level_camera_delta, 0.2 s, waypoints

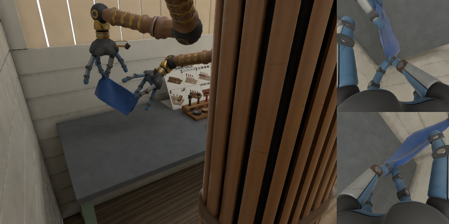R -183 428 1146, -70 53 -47, -58 -3 82, 0, tips 0 -11 182, 115 0 177, 0 7 183, -116 0 177. L -308 293 1065, -4 100 6, 77 7 -63, 1, tips 0 -5 177, 120 0 176, 0 -25 176, -116 0 177. Base. Camera 640, -1 42 91, 100 1 0

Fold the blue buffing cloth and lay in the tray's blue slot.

R505498499505494493500t500518490i500500500m500479489r500500500 L499507494500499500499t500497498i500500500m499508496r499500500 B500500500
